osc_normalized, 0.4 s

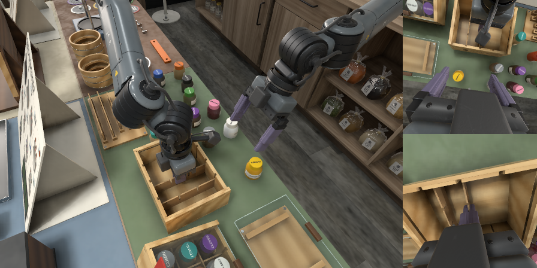R 408 -88 839, 0 0 -100, -69 -72 0, 2. L 303 52 959, 30 -30 -91, -71 -71 0, 94. Base. Camera 711 61 1415, -61 -19 -77, -31 95 1

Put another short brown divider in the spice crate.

[0.000, 0.000, 0.000, 0.000, 0.000, 0.000, 0.58, 0.000, 0.000, 0.000, 0.000, 0.000, 0.000, -1.00, 0.000, 0.000, 0.000]
